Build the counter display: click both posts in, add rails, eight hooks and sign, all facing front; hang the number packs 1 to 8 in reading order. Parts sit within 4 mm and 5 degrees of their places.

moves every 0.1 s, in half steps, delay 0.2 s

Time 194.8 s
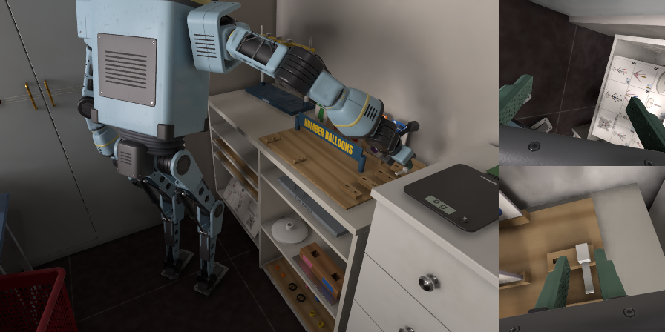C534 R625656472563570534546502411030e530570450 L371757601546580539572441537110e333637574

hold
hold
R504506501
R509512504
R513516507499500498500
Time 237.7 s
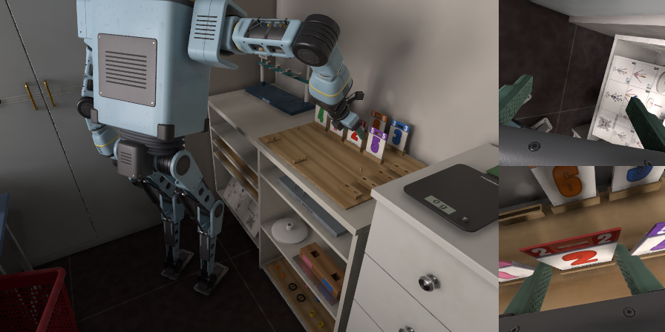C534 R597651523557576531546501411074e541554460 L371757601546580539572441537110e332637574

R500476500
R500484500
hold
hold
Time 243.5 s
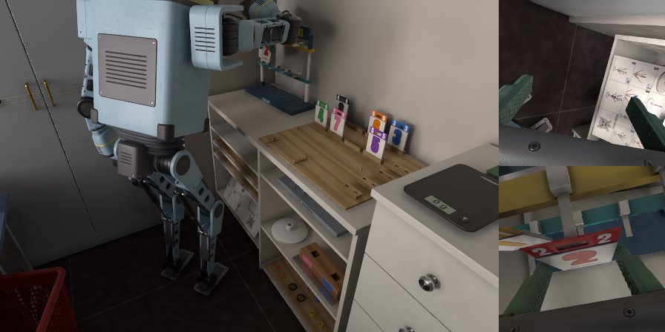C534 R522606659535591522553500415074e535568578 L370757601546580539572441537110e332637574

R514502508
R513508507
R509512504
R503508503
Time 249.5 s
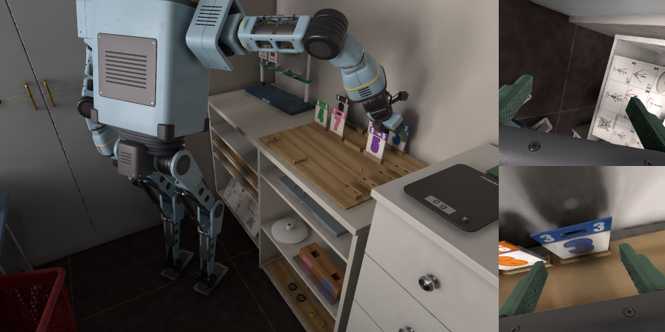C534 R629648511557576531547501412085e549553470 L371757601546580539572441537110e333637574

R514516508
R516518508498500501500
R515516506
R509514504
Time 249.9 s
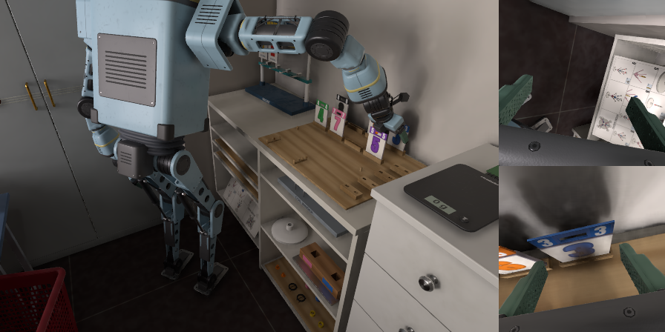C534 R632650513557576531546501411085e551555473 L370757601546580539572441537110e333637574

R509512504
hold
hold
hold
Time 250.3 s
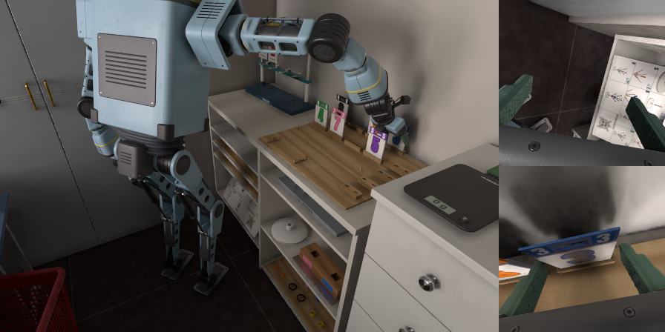C534 R634653514557576530546500411085e552556476 L370757601546580539572441537110e333637574

R501500498
hold
hold
R500500500500500500460
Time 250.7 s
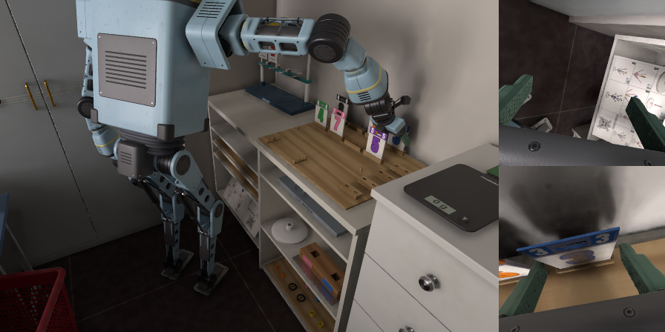C534 R634653513557576530546500411085e553557476 L370757601546580539572441537110e333637574

R500500500500500500460
R500500500500500500460
R500500500500500500490
R500500500500500500490
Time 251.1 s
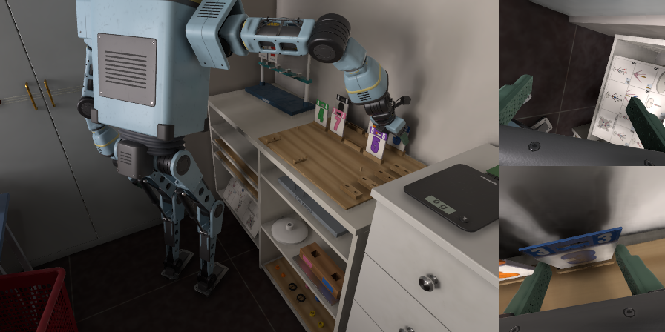C534 R634653513557576530546500411074e553557476 L370757601546580539572441537110e333637574

R500494500500500500490
R500486500
R499480498
R501478498
R502474501
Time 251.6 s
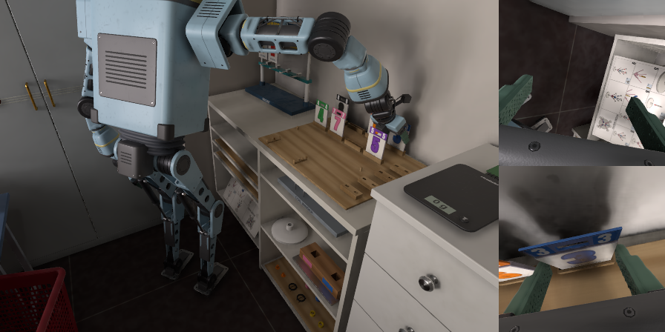C534 R634651513557576530546500411074e552555476 L371757601546580539572441537110e333637574

R500474500
R501484498
hold
R499500502500500500500
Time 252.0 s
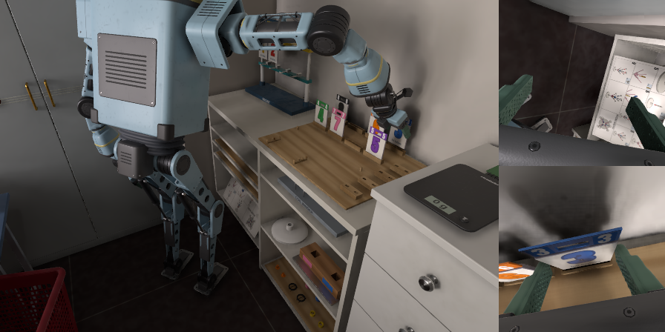C534 R634645513557576530546500411074e551551474 L370757601546580539572441537110e333637574

hold
hold
R489494501499500502500
R476488506498498501500
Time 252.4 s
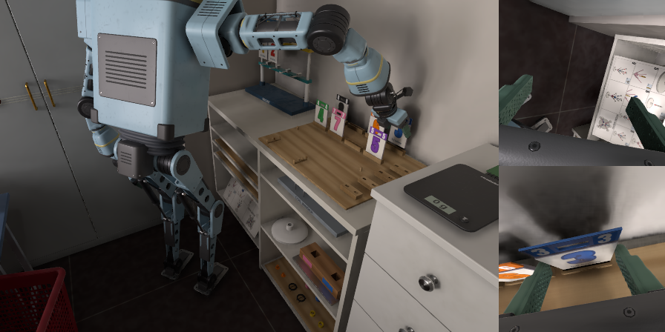C534 R634645513557576530546500411074e551551474 L371757601546580539572441537110e333637574

R463480513497498503500
R453476521497498503500
R444472533497498505500
R436468547496498507500
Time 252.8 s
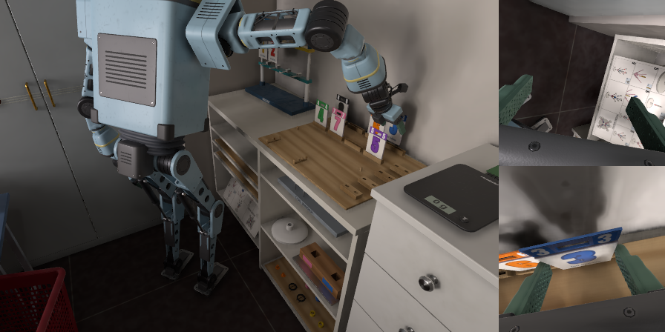C534 R628642515555578529547500412074e549548472 L371757601546580539572441537110e333637574

R433466559496496507500
R433468567497496505500
R435468574497498505500
R439470577497500505500
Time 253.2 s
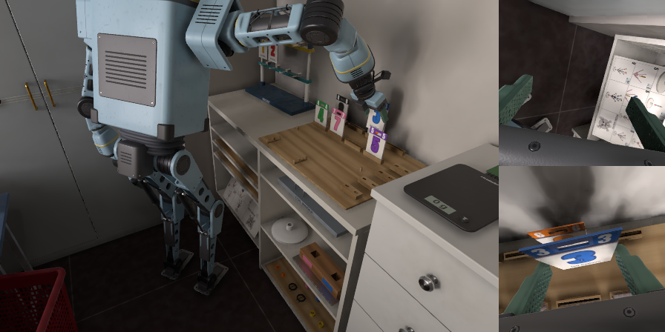C534 R612634528551582528550499413074e544543467 L370757601546580539572441537110e333637574

R439472581497498505500
R441474582497498503500
R443474582497500503500
R445472583497500503500
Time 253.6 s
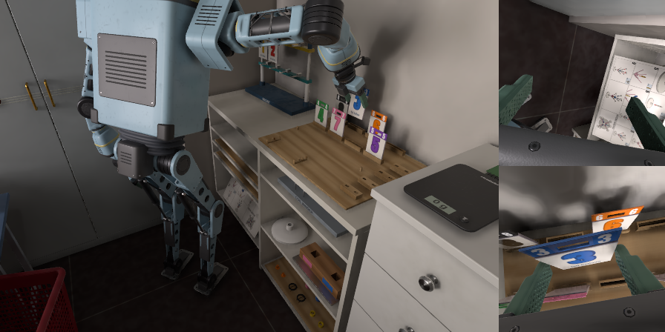C534 R600628543548584526550498414074e545544468 L370757601546580539572441537110e333637574

R443472584498498506500
R441474584498498506500
R439474581497498505500
R439474581
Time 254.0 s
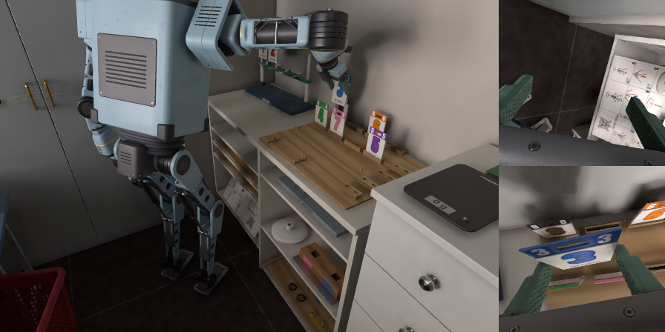C534 R587622561545586525551498414074e551552474 L371757601546580539572441537110e333637574

R439474581498500506500
R436474580498500506500
R436474578498498506500
R436474578498498506500e515550601
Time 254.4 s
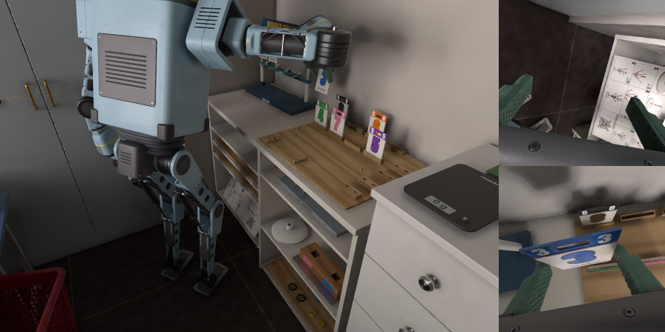C534 R573616579541588524552499414074e558565488 L371757601546580539572441537110e333637574

R436474578e509540608
R436472578497500503500
R438472579
R438474581
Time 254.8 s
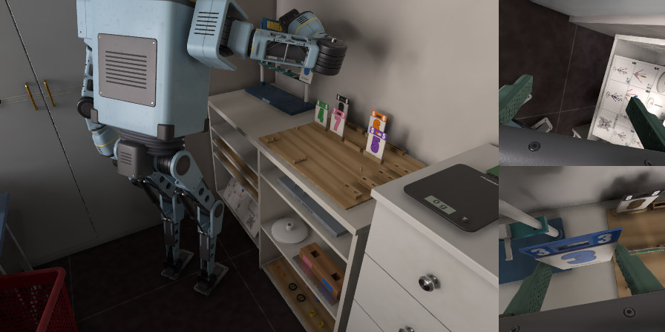C534 R559611596538590523553499415074e561577510 L371757601546580539572441537110e332637574

R438472581499498502500e485488606
R439472581e485456597
R442470580e483442591
R443474574499500502500e478442585
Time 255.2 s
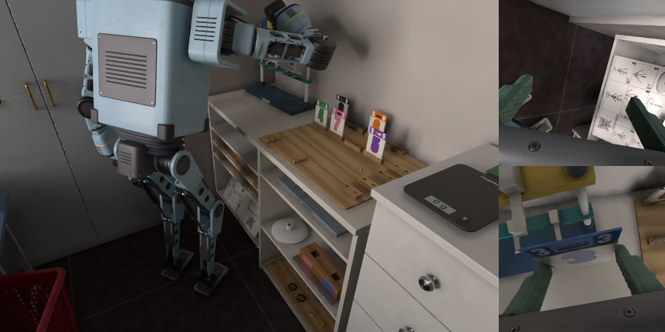C534 R545604614536591522553499415074e559580535 L370757601546580539572441537110e332637574

R450476565e475444572
R456478557e472456561
R465482547500498500500e475474549
R474488537e478480538
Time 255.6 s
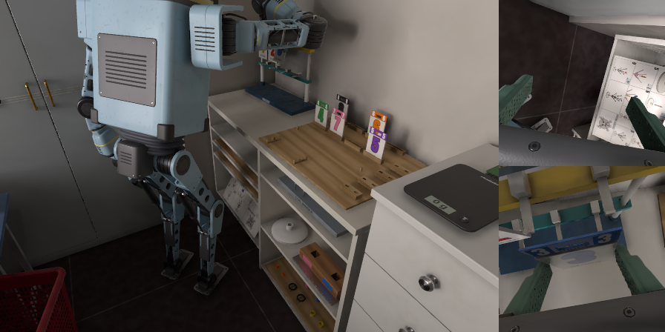C534 R534599630535591521553499415074e554567553 L370757601546580539572441537110e333637574

R481492526e485480527
R487490519e489478518
R494500509
R497496503
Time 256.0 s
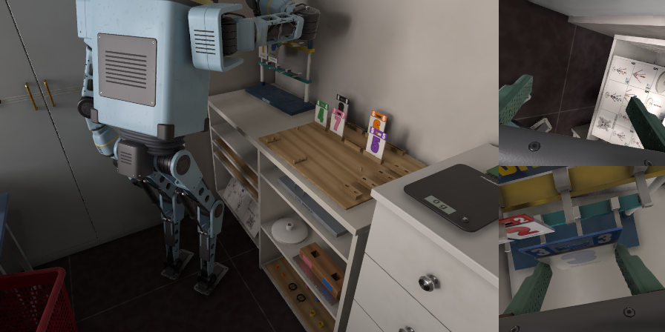C534 R528596637535591521553499415074e549561562 L371757601546580539572441537110e333637574

hold
hold
R502512499
R504526499
R506538500499500502500
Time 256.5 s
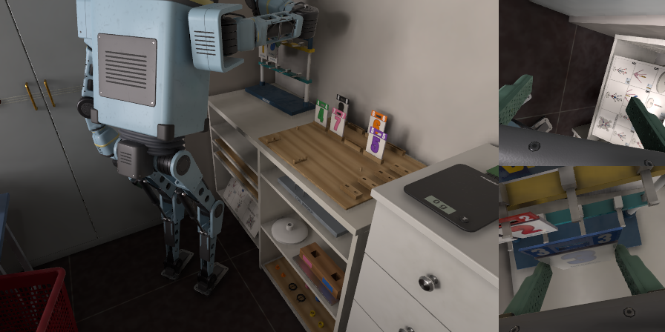C534 R527596638535591521553499416074e548560563 L370757601546580539572441537110e332637574

R508540500
R510532503502500501500
R509522504
R513512507
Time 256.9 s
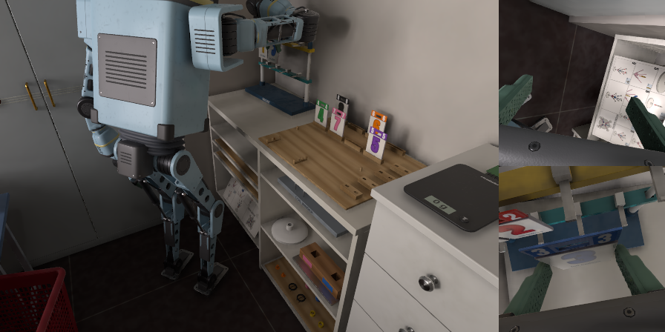C534 R529603638534592521553499415074e549564562 L371757601546580539572441537110e333637574

R514506508
R514502508
R514500510
R514500510
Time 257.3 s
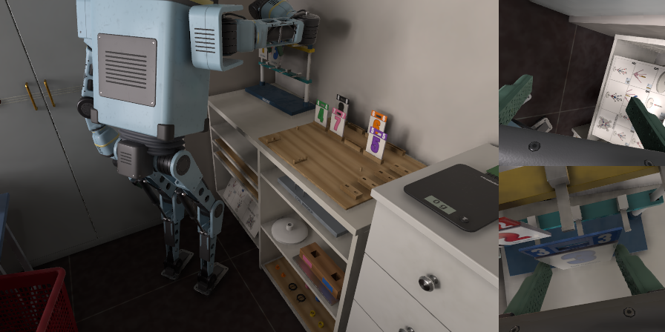C534 R532607640534592521553500415074e550566562 L371757601546580539572441537110e333637574

R514500510
R514500508
R514502508
R513508507
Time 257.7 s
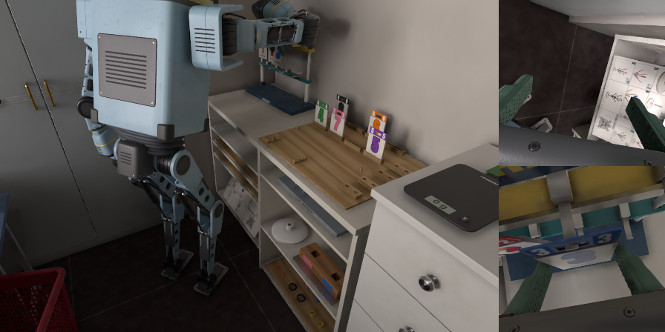C534 R535607642534592521553500415074e549566562 L370757601546580539572441537110e333637574

R507512506
R503508503
hold
hold
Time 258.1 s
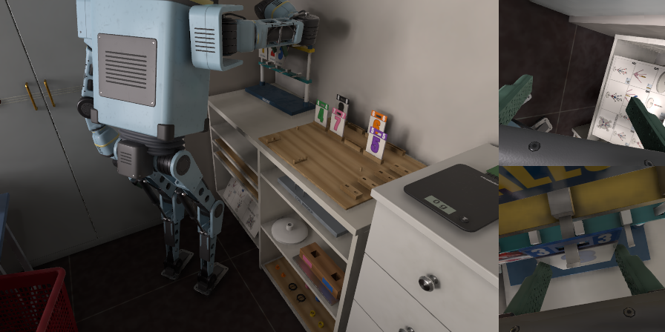C534 R537608643534592521553500415074e549567562 L370757601546580539572441537110e333637574

R500500500500500500514
R500500500500500500511
hold
hold
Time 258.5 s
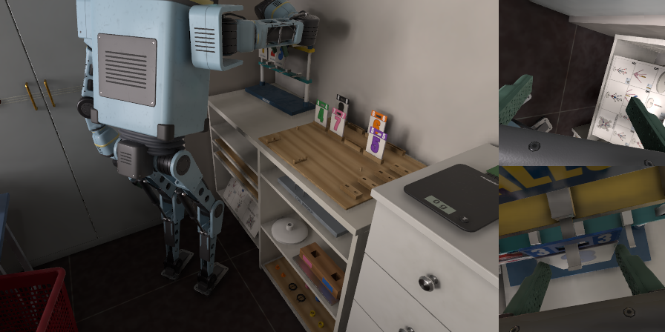C534 R537608643534591522553500415082e549567562 L371757601546580539572441537110e333637574

hold
hold
hold
R497490497
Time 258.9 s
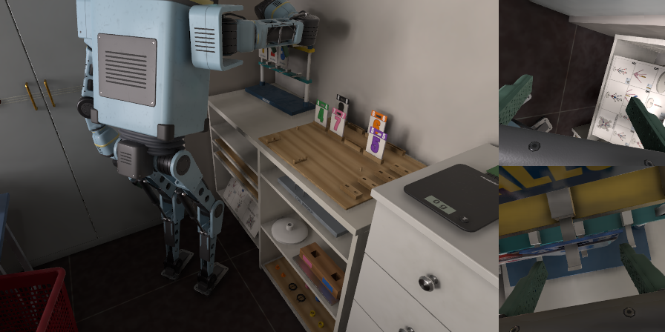C534 R537608643534591522553500415085e549567562 L371757601546580539572441537110e333637574

R491478496e500482500
R487468493
R488468491
R494480484
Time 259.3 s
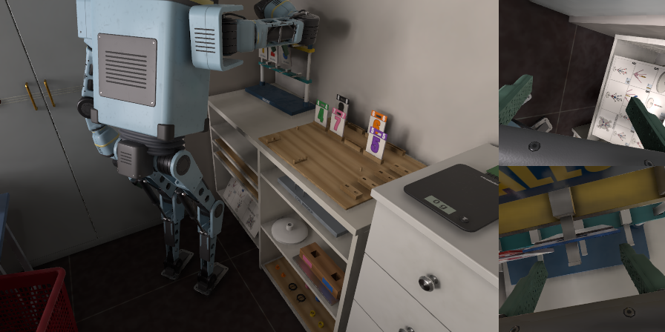C534 R537606643534591522553500415085e549565562 L370757601546580539572441537110e333637574

R502494478
R511508466500502500500
R518518455
R523526444501500498500
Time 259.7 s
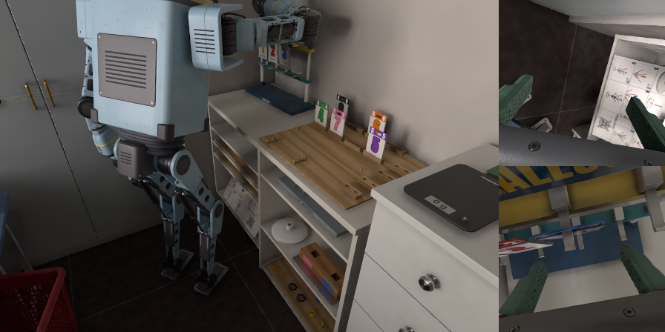C534 R535602638534591522553500415085e552563558 L370757601546580539572441537110e333637574

R527532435
R532538426501500498500
R535542422501502498500
R536544418501502496500e522508417
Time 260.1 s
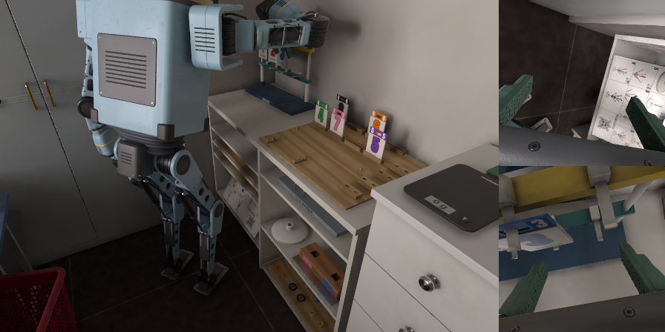C534 R540607627535591522553500415085e556566548 L371757601546580539572441537110e333637574

R536544418502502494500
R536544418504504491500
R536546418505506489500
R535544420506504491500
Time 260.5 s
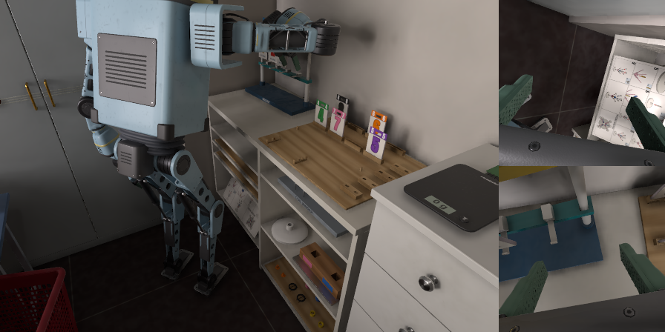C534 R548616610539589523552499414085e562569529 L370757601546580539572441537110e333637574

R533544420506502493500
R531542415506502493500
R529540414506502491500
R526540416507502489500
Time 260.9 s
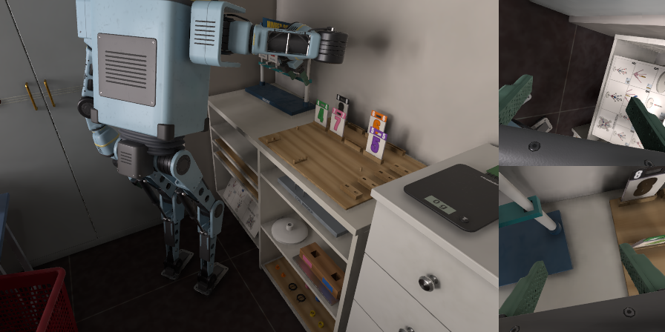C534 R555626592546585525549500413085e562570509 L371757601546580539572441537110e333637574

R526540418507502489500
R527540427505502489500
R526540441504502491500
R527540460503502495500
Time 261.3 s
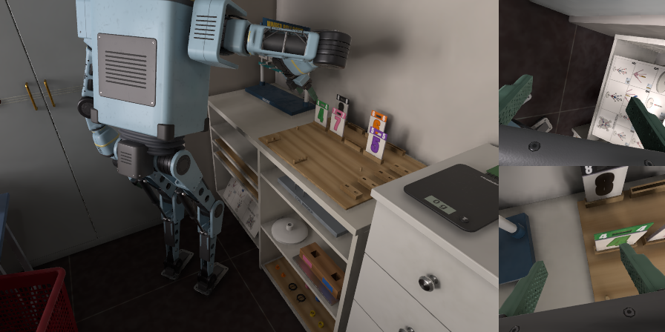C534 R562636571554579529547500412085e557566486 L371757601546580539572441537110e333637574

R526538478503502497500
R520532493
R515522504
R509512504
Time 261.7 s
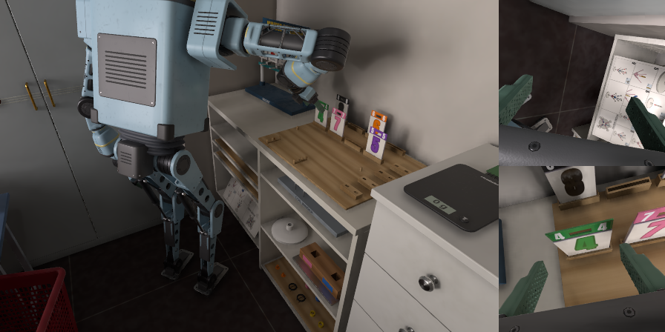C534 R567644564557576530546501411085e556566483 L370757601546580539572441537110e333637574

hold
R500500500
hold
hold
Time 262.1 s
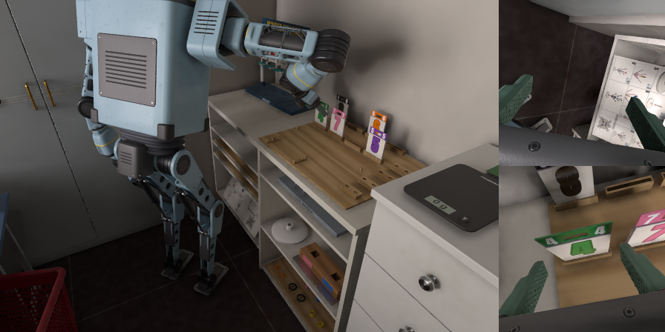C534 R570647564557576530546501411085e556567484 L371757601546580539572441537110e333637574

hold
hold
hold
hold
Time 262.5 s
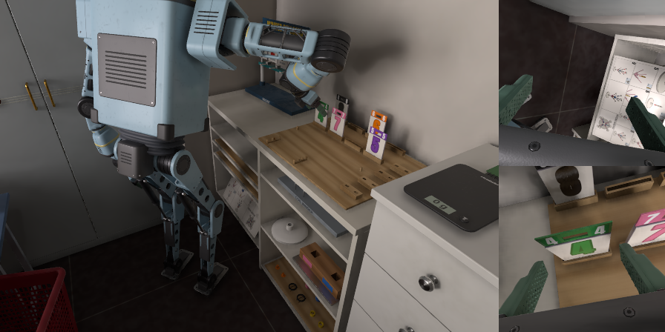C534 R570647564557576530546501411085e556567484 L370757601546580539572441537110e333637574

hold
hold
hold
hold
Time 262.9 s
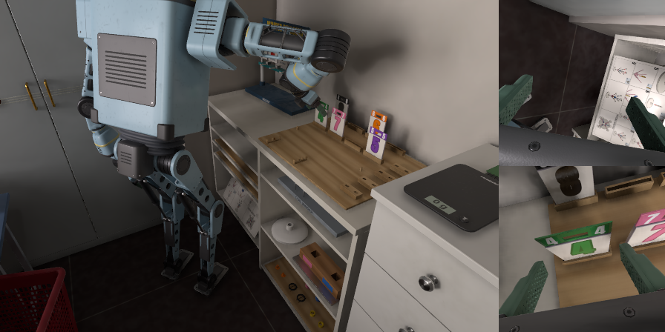C534 R570647564557576530546501411085e556567484 L371757601546580539572441537110e333637574

R506508502
R509516504
R511522505498498501500
R513520507
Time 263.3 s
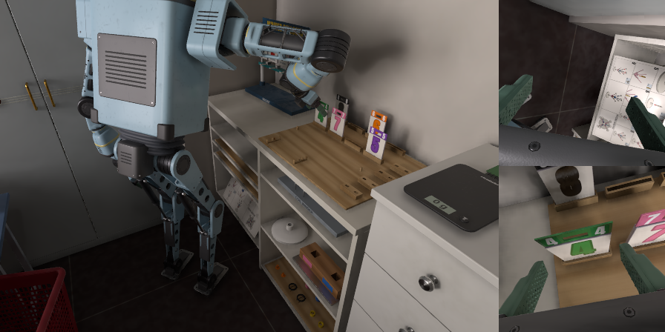C534 R570647564557576530546501411085e556567484 L371757601546580539572441537110e333637574

R511516505
R507512504
R505510503
R505510503
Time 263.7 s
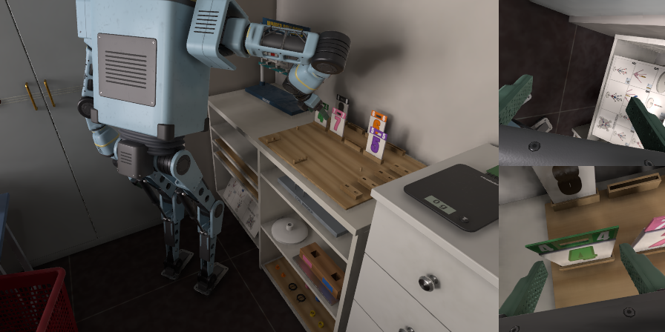C534 R573652566557577530547500412085e557569486 L371757601546580539572441537110e333637574

hold
R502502501
hold
hold
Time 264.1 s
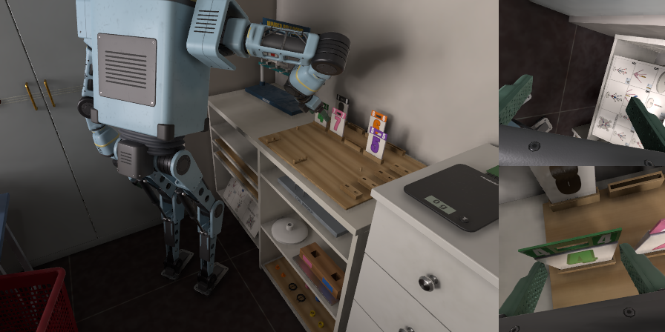C534 R574654566557577530547500412085e557570487 L371757601546580539572441537110e333637574

R500500500500500500460
R500500500500500500460
R500500500500500500460
R500500500500500500490
R500498500500500500490
